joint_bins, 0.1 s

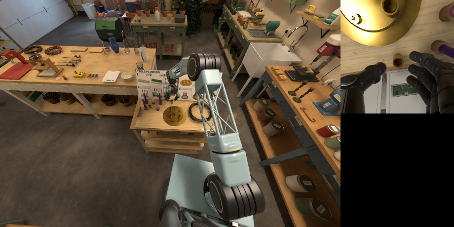R joints -23 62 10 73 -12 46 -52, 776 387 91, -1 -1 -100, 4 100 -1, 46, tips 0 -36 176, 30 33 178, 0 34 178, -30 33 178. Torso joints 705. Camera 10 220 965, 55 13 -83, 23 -97 0

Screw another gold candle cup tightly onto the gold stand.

131 128 133 129 122 128 109 78 128 128 128 128 128 128 128 128 128 128 128 128 128
